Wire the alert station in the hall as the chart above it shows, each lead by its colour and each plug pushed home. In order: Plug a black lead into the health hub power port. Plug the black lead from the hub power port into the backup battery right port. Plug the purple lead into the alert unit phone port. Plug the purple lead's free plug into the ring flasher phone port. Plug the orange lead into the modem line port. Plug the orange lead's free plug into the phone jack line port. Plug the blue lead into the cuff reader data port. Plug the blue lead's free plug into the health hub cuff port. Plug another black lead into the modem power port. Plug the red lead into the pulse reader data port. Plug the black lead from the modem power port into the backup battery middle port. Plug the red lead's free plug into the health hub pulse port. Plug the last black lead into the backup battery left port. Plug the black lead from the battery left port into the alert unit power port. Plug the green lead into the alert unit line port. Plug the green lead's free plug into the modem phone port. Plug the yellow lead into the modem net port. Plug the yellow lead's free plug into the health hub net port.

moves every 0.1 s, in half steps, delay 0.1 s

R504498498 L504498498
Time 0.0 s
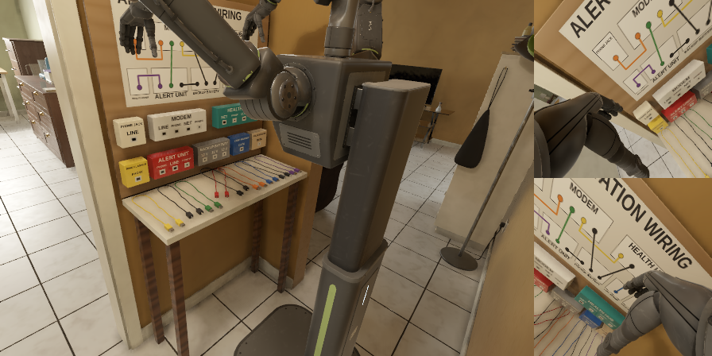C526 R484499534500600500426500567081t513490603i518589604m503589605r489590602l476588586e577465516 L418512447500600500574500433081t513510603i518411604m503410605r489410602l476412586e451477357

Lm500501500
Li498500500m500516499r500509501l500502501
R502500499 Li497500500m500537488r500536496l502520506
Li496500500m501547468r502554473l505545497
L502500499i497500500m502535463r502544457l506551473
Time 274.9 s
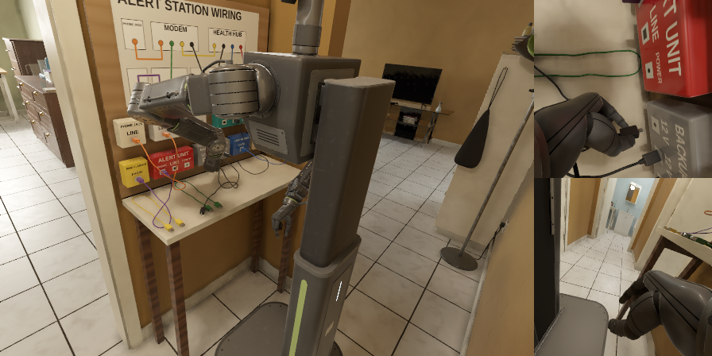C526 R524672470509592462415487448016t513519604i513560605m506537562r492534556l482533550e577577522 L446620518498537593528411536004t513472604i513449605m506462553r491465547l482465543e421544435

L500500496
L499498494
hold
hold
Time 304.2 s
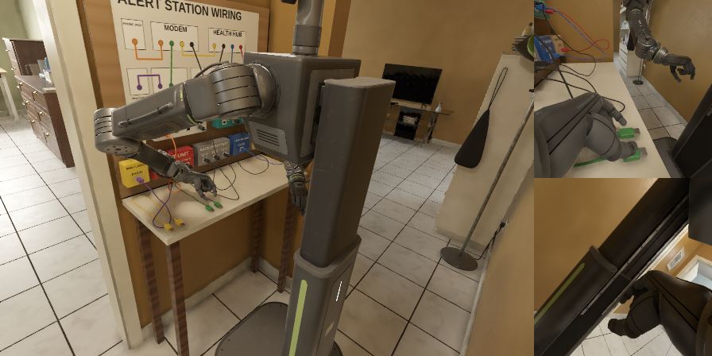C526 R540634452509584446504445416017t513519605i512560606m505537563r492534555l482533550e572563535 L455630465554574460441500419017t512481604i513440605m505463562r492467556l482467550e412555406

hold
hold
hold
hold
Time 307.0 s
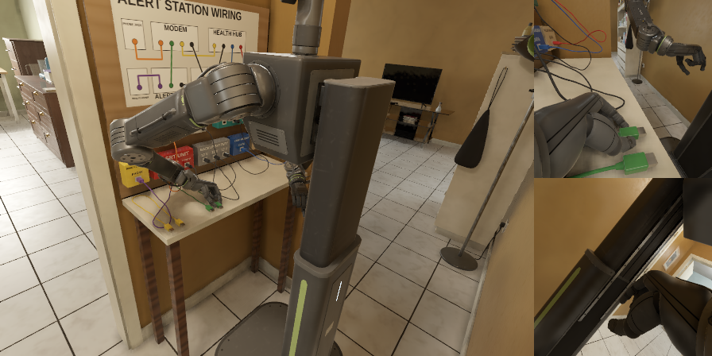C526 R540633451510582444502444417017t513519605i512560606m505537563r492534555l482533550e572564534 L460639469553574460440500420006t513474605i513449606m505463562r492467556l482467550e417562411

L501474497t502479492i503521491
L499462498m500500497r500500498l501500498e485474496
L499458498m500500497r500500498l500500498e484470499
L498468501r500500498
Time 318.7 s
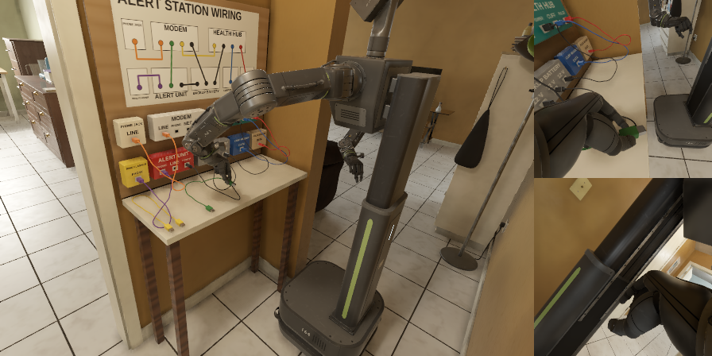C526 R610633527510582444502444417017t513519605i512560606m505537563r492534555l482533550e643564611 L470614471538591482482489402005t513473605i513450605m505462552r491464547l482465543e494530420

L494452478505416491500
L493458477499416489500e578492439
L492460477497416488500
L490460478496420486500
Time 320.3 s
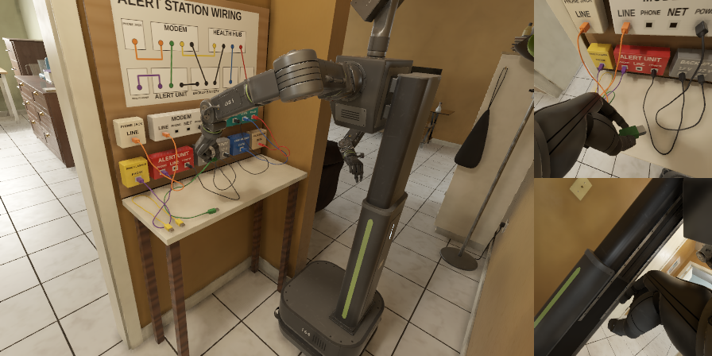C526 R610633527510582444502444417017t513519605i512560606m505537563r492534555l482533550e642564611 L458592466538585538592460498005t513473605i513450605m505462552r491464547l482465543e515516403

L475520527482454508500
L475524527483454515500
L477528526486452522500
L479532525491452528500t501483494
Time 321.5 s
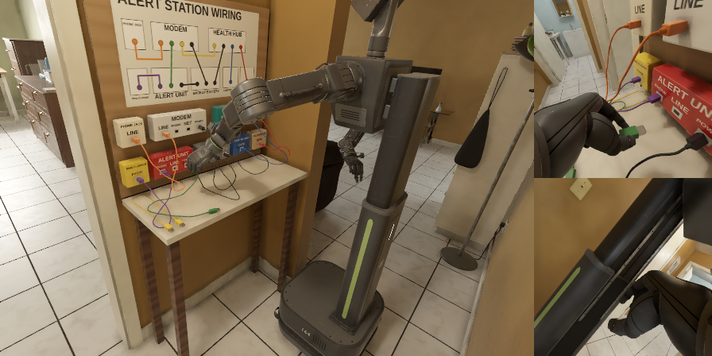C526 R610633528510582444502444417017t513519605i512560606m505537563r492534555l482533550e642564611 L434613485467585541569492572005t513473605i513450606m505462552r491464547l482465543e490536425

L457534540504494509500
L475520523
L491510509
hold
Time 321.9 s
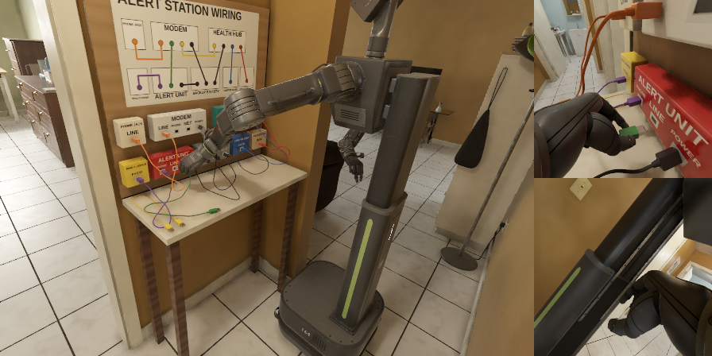C526 R610633528510582444502444417017t513519605i512560606m505537563r492534555l482533550e643564611 L424619494459581542565493575005t513473605i513450606m505462552r491464547l482465543e486543436

hold
hold
L489498501494496507500
L477498502489492514500
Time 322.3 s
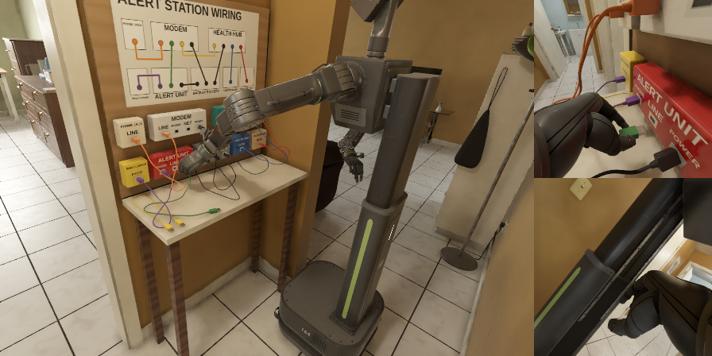C526 R610633527510582444502444417017t513519605i512560606m505537563r492534555l482533550e643564611 L424620494459581542565493576005t513473605i513450606m505462552r491464547l482465543e485544436

L474498506491492513500
L482498508
hold
hold
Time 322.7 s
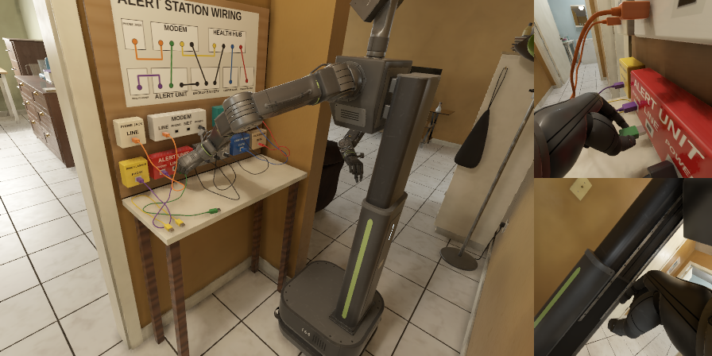C526 R610633528510582444502444417017t513519605i512560606m505537563r492534555l482533550e643564611 L420620495453580537562501578005t513473605i513450606m505462552r491464547l482465543e484546441

L503498501
hold
hold
L502498499
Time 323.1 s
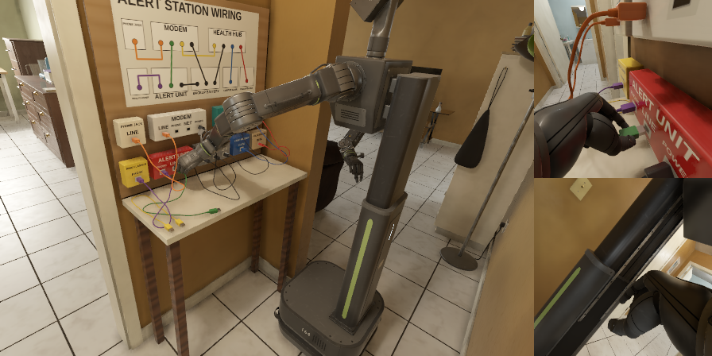C526 R610633527510582444502444417017t513519605i512560606m505537563r492534555l482533550e643564611 L419619495452580536562501578005t513473605i513450606m505462552r491464547l482465543e484547441

hold
hold
L504496500
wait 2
L502498499
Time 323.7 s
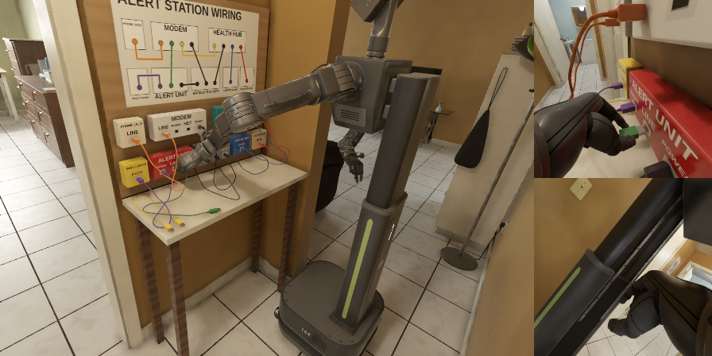C526 R610633528510582444502444417017t513519605i512560606m505537563r492534555l482533550e643564611 L420619495452580536562501578005t513473605i513450606m505462552r491464547l482465543e484546441

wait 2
L500498500
L498500501
L495500503
L495498504
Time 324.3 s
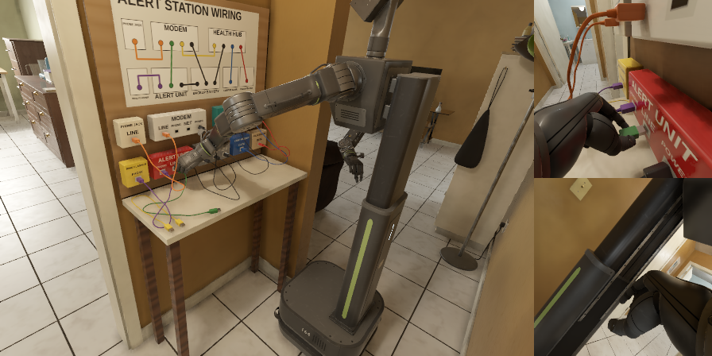C526 R610633528510582444502444417017t513519605i512560606m505537563r492534555l482533550e643564611 L419619496452580536562501578005t513473605i513450606m505462552r491464547l482465543e484547441

L494498507500496500500
L497498508500494500500
L499498507500494500500
hold
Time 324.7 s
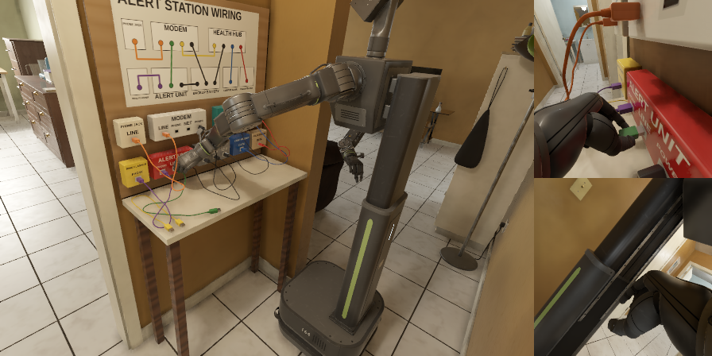C526 R610633527510582444502444417017t513519605i512560606m505537563r492534555l482533550e643564611 L418619497452580535560501580005t512473605i513450606m505462552r491464547l482465543e483547443

hold
hold
L496498506500496500500t502480492i504521490
L492498511500494500500t502479492i504522490
L490498516500492500500t503479492
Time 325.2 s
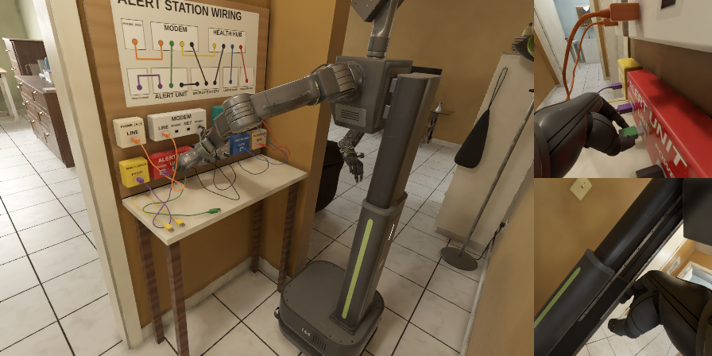C526 R610633527510582444502444417017t513519605i512560606m505537563r492534555l482533550e643564611 L418619497451580534559501581004t512473604i513450605m505462552r491464547l482465543e483548444

L490498516500492500500
L492500515t505479492
L492500515503496501500
hold
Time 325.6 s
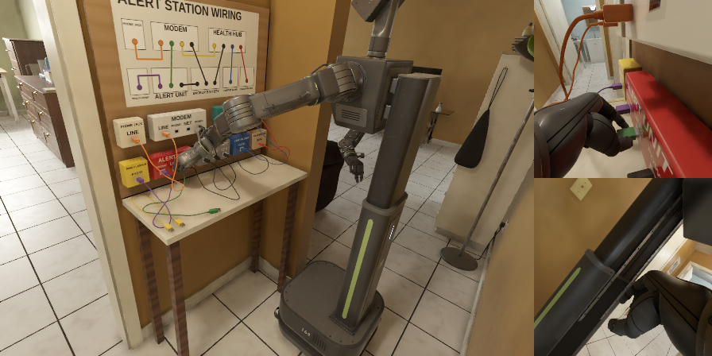C526 R611633527510582444502444417017t513519605i512560606m505537563r492534555l482533550e642564611 L416619498450580532555501584004t509472604i513450605m505462552r491464547l482465543e483549447

Lt508480493
L493500510500500500500
hold
Lt510481493
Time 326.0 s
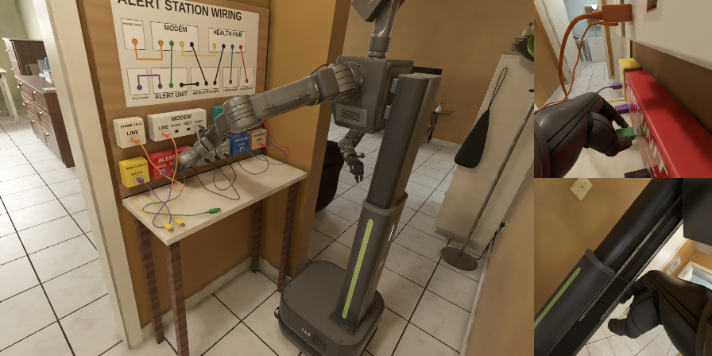C526 R611633527510582444502444417017t513519605i512560606m505537563r492534555l482533550e642564611 L416619499449580532554501584003t508471604i513449606m505462552r491464547l482465543e482549448

L493500510501500502500
L493502510507498506500
L497502508513496509500
L499498507516496510500
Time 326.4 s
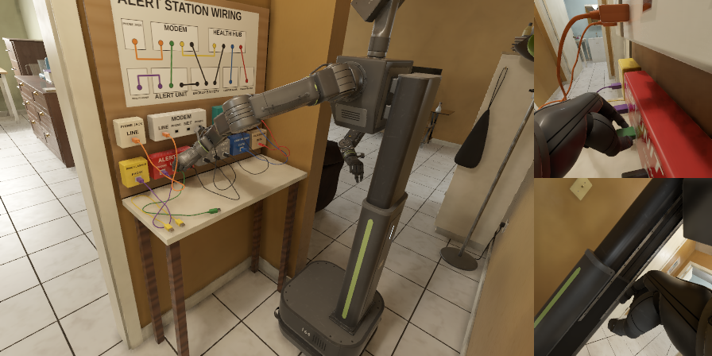C526 R611633527510582444502444417017t513519605i512560606m505537563r492534555l482533550e643564611 L416619499448580532553501585003t509471604i513449606m505462552r491464547l482465543e482549448

L497498508513496509500
L496498506t510480493
L495498504
L494500505
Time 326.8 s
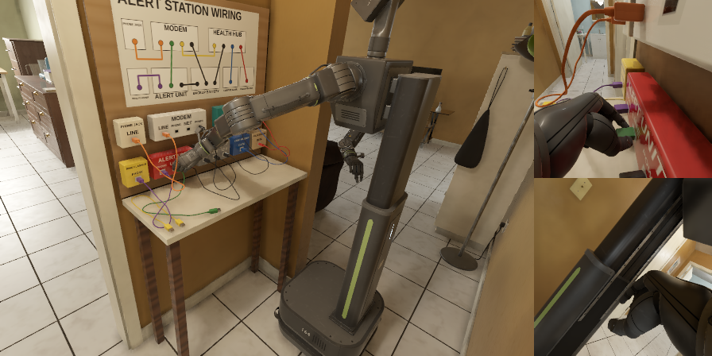C526 R611633527510582444502444417017t513519605i512560606m505537563r492534555l482533550e642564611 L416619499444574536551497586003t509471604i513449606m505462552r491464547l482465543e483550447

L494502505
L496504506t512480492i504522490
L497504508
L498504510
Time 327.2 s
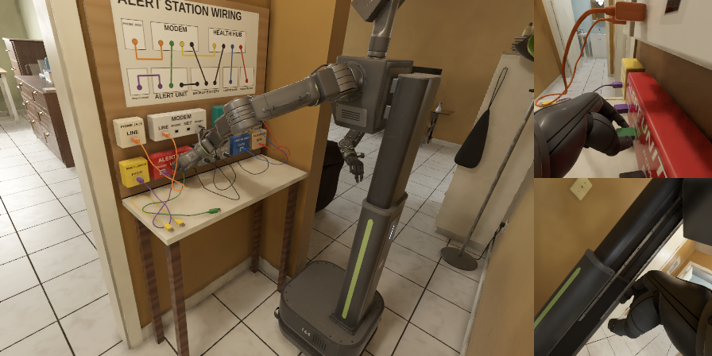C526 R611633527510582444502444417017t513519605i512560606m505537563r492534555l482533550e643564611 L416619499443574536551497586003t509471604i513449606m505462552r491464547l482465543e483550447

L501500511
hold
L498496510
L497498508
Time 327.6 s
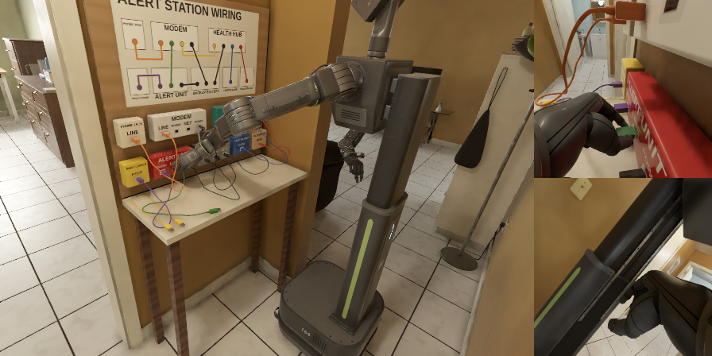C526 R611633527510582444502444417017t513519605i512560606m505537563r492534555l482533550e642564611 L416619499443574536551497586003t511471604i513448606m505462552r491464547l482465543e483551447

L496498506
hold
Lt511482493
L496500506
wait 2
L501500502t506490497i502512496e497494504
L504500500t499500500i500501500
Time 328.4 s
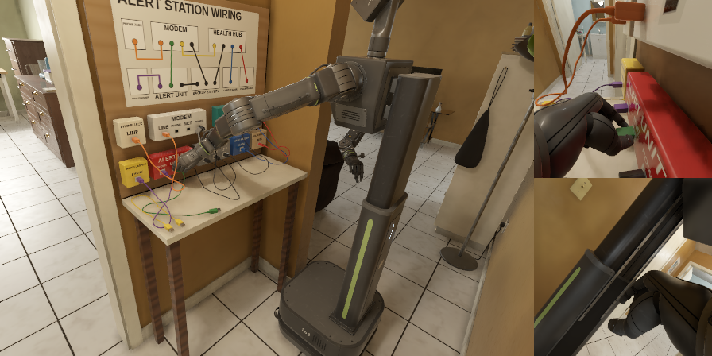C526 R611633527510582444502444417017t513519605i512560606m505537563r492534555l482533550e643564611 L416619499443574536551497586003t511471604i513448606m505462552r491464547l482465543e483551447

L504500500t500501500i500499500
L505498497t500502500i500499500
Li500499500
L508492494t500503500i500499500
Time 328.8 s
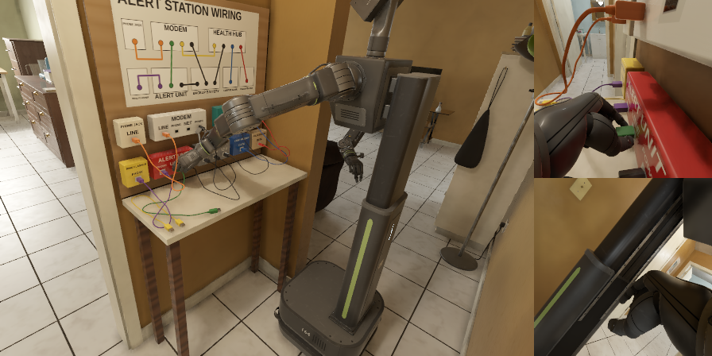C526 R610633528510582444502444417017t513519605i512560606m505537563r492534555l482533550e643564611 L416619500443574537551497586006t511472604i513445606m505462552r491464547l482465543e483549447

L512488492t501507500i500494499m500501504r500501503l500500501
L517482490t501507500i500494499m500500504l501502503
L521476488i500496499m500501506r500501506l501502504
L525470482t501503500i500499500m500501506l500501502
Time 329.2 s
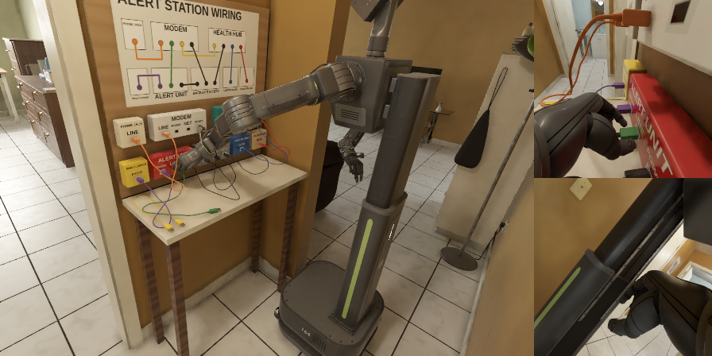C526 R610633528510582444502444417017t513519605i512560606m505537563r492534555l482533550e643564611 L418618498443574537551497586014t511478604i513441605m505463555r491465549l482466544e483548445

L532464478i500501500m500501505l500500501
L537458471500502500500m500500503r500500502l500500501
L550458461501506497500
L563462446498514492500m500500501r500500502l500500501
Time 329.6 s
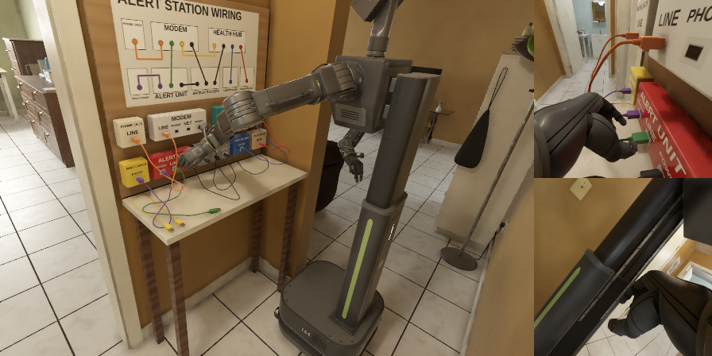C526 R610633528510582444502444417017t513519605i512560606m505537563r492534555l482533550e643564611 L423612495443574537551497586017t512481604i513440605m505464561r491466553l482467547e485544438

L579482428490528483500l500500501
L586502415477544475500l501500501
L575504416475558474500r500501501l501500501
L557492429480568476500l501500501
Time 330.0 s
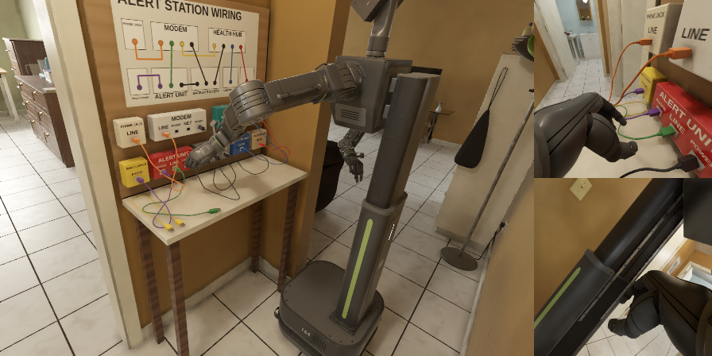C526 R610633527510582444502444417017t513519605i512560606m505537563r492534555l482533550e642564611 L436608483456580540564496577017t512481604i513440605m505464562r491466555l482467548e492535423

L537486443488572479500l500500501
L523486454496574482500l500500501
L516490459500572487500
L513490461505570491500
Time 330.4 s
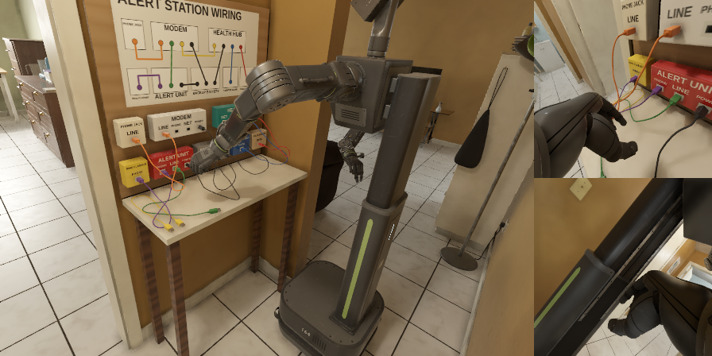C526 R610633527510582444502444417017t513519605i512560606m505537563r492534555l482533550e642564611 L445607472486588545589492544017t512481604i513440605m505464562r491467556l482467550e503523411

L511492466506560493500
L507492472506548495500
L507494477505540497500
L506494480506538499500
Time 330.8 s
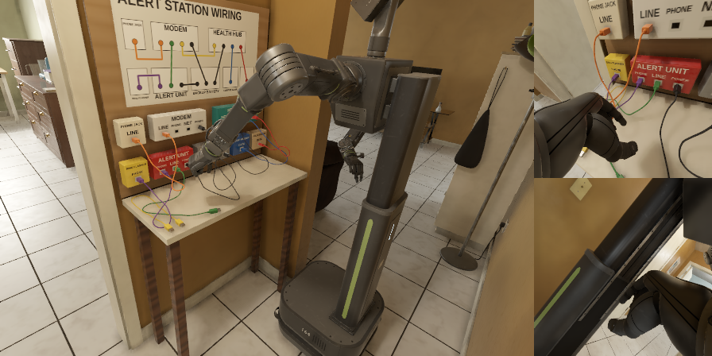C526 R610633527510582444502444417017t513519605i512560606m505537563r492534555l482533550e642564611 L448606466509587548599486507017t512481604i513440605m505464562r491467556l482467550e507515408

L506498480506540499500
L508502483508544498500
L509506482510546498500
L511510477513556499500
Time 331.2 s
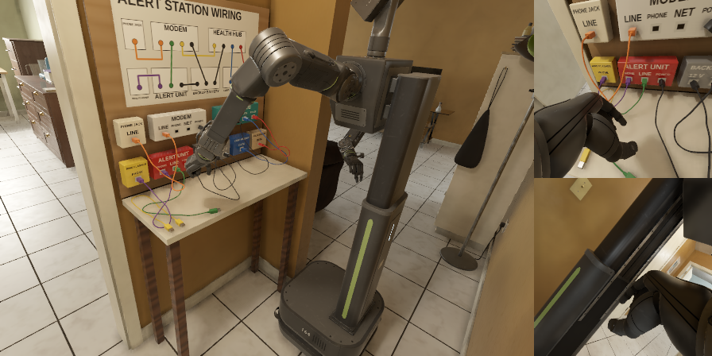C526 R610633527510582444502444417017t513519605i512560606m505537563r492534555l482533550e642564611 L449606463521585548597486481017t512481604i513440605m505464562r491467556l482467550e502508414

L514516474515566499500
L520536468516574501500
L528560465516574501500
L532578465516568501500
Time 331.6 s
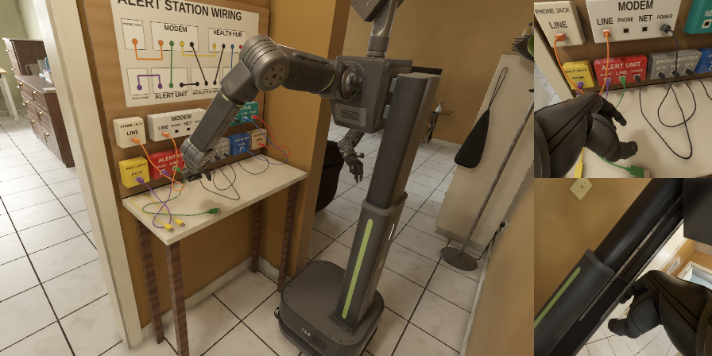C526 R610633528510582444502444417017t513519605i512560606m505537563r492534555l482533550e642564611 L452609459539581543582490444017t512481604i513440605m505464562r491467556l482467550e497514417

L533584467514558502500
L532580474511546504500
L528568485508536503500
L520544495504522503500
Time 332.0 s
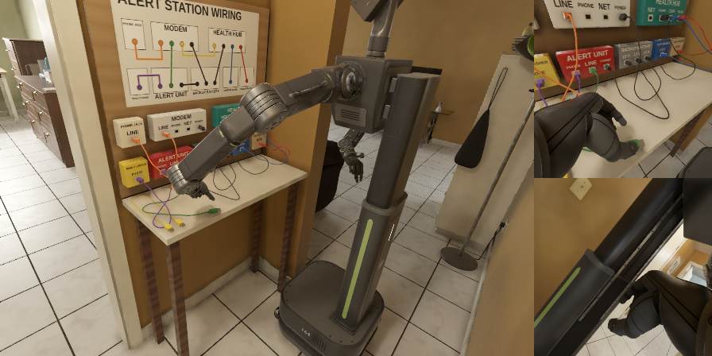C526 R610633527510582444502444417017t513519605i512560606m505537563r492534555l482533550e642564611 L457624452553579533555498416017t512481604i513440605m505464562r491467556l482467550e499540416

L511520499
hold
hold
hold
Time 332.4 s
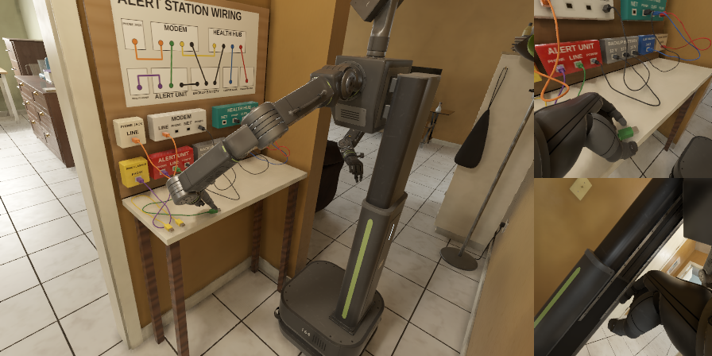C526 R610633528510582444502444417017t513519605i512560606m505537563r492534555l482533550e642564611 L460630451555579529547500412017t512481604i513440605m505464562r491467556l482467550e500548418

L495520522504502494500
L488538541507502488500
L487544539506502489500
L492536521
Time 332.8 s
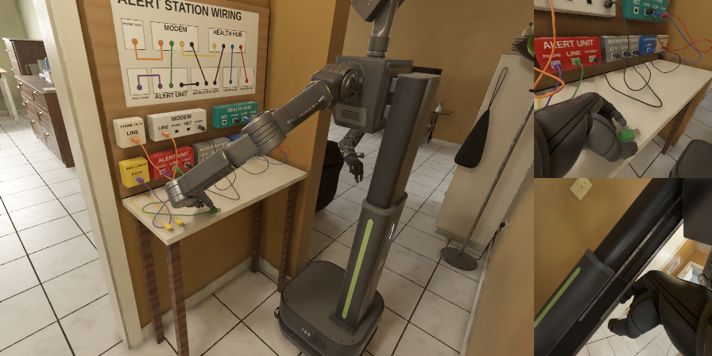C526 R610633527510582444502444417017t513519605i512560606m505537563r492534555l482533550e642564611 L458634455559575531546500411017t512481604i513440605m505464562r491467556l482467550e499555423

L499524507
L503516501t500498500i500503500
L504508500t500496500i500505500
hold
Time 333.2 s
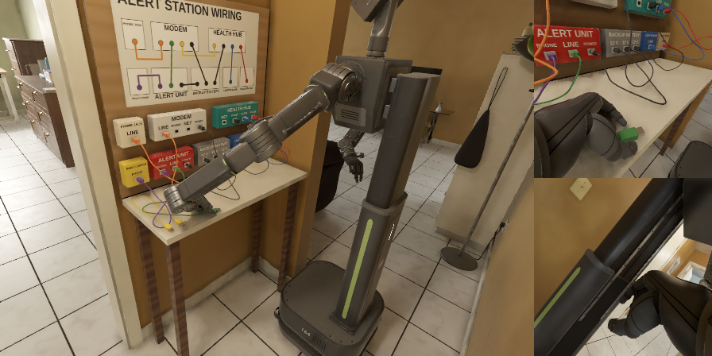C526 R610633527510582444502444417017t513519605i512560606m505537563r492534555l482533550e642564611 L458638457560574531546500411015t512480604i513442605m505464562r491467556l482467550e498563430

L503502501t500496500i500505500
Li500505500
L504500500t500497500i500505500
L505498502t500497500i500505500
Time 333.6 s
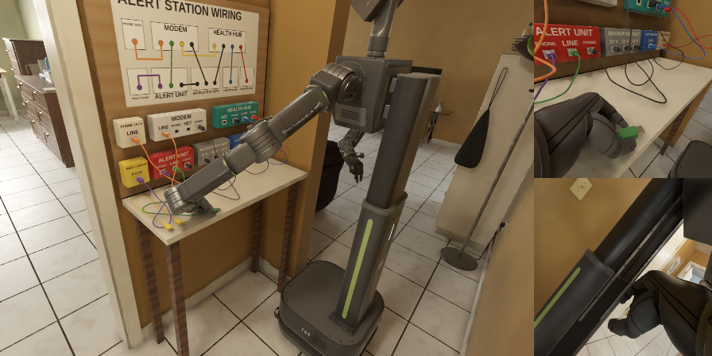C526 R610633527510582444502444417017t513519605i512560606m505537563r492534555l482533550e642564611 L458639457560574530546500411008t513476604i513448605m505464562r491467556l482467550e498564431

L504496500t500497500i501505500
L504492500i501505498
L502484499t501490497i502511496m500500498r500500498l500500499
L502472499t502482494i503517493m500500497l501500498
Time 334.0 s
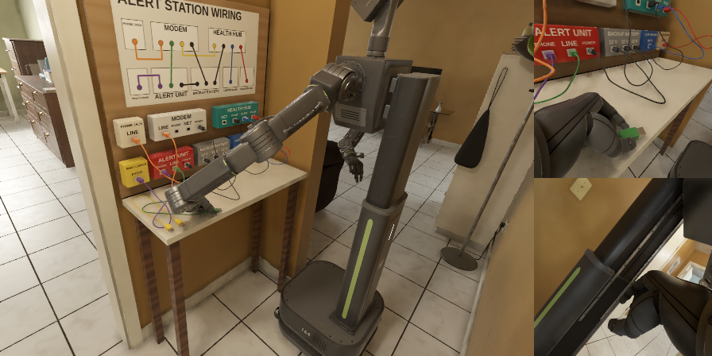C526 R610633527510582444502444417017t513519605i512560606m505537563r492534555l482533550e642564611 L458638457560574530545500411006t512476605i513451605m505464562r491467556l482467550e498563430

L502462499t502480493i503517493r500500497
L502456499t502480493i503518492m500500497l501500498
L502468499m500500497r500500497l500500498
L503482501t503481493l500500498
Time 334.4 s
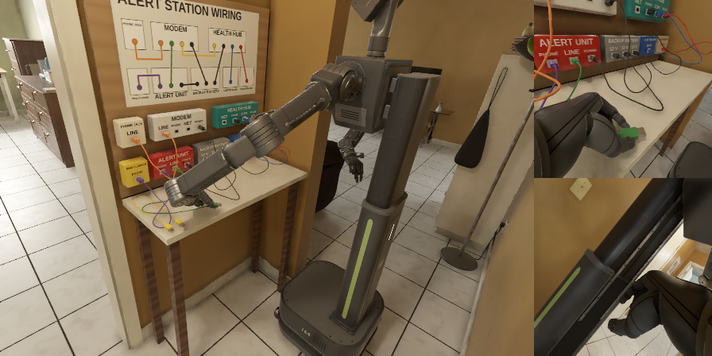C526 R610633527510582444502444417017t513519605i512560606m505537563r492534555l482533550e642564611 L458632457560574530545500411004t512474604i514451605m506464558r491467553l483467547e499557425

L501494502m500500497r500500498l500500498
Lr500500498
Lm500500498r500500498l500499498
Lm500500498r500499498
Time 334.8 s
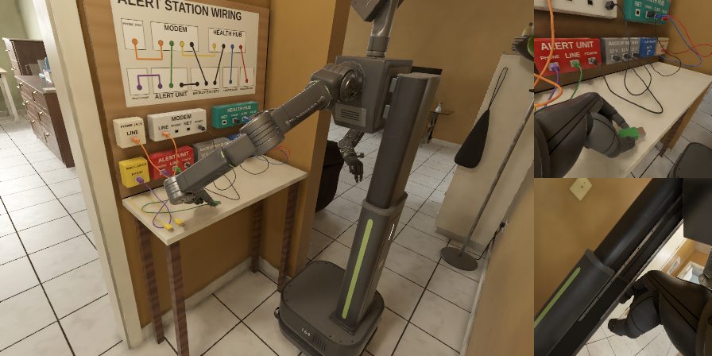C526 R610633527510582444502444417017t513519605i512560606m505537563r492534555l482533550e642564611 L458631457560574530546500411004t512474604i513451605m506463555r492467550l482467545e499555423

L503482501495510509500
L504462503489524519500
L505436502480538529500t504481493m500499499r500499499l500499499
L505416502475550536500
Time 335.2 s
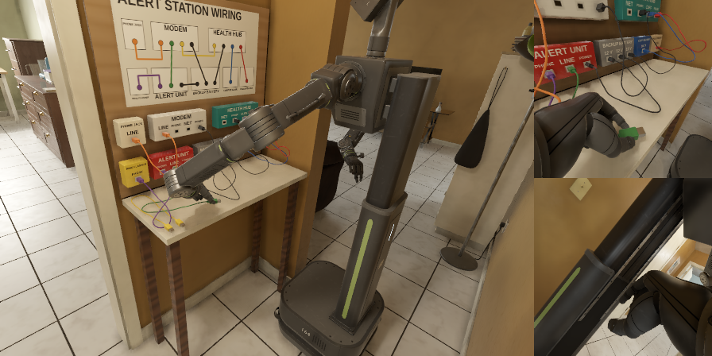C526 R610633527510582444502444417017t513519605i512560606m505537563r492534555l482533550e642564611 L458627457557579522537499407004t512474604i514451605m506463554r492466549l482466544e498551421

L503402501472560540500
L502396499473566541500
L504404498472570540500r500499499
L507416497470570536500
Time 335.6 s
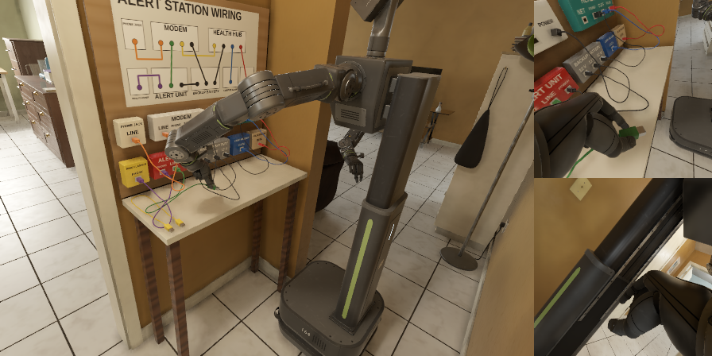C526 R610633527510582444502444417017t513519605i512560606m505537563r492534555l482533550e642564611 L457611456537592488503486401005t513474604i514451605m506462553r492465548l482465543e497530417

L510432493469572532500
L507444488468572531500
L502456486470574530500
L497464484472574529500
